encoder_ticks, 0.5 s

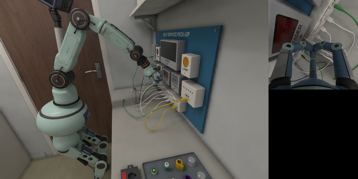R joints 9 20 104 20 17 153, 593 -77 214, 54 -1 -84, -84 -1 -54, 3, tips 0 -10 131, 8 3 133, -8 3 133. Torso joints 255. Base. Camera 320 -836 539, 12 90 -42, 98 -17 -9
2152,2273,3226,2277,2237,3792,3,0,-10,131,8,3,133,-8,3,133,255,0,0,2048

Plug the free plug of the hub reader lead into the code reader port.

2157,2291,3196,2310,2267,3770,0,0,-8,130,3,2,129,-3,2,129,255,0,0,2048
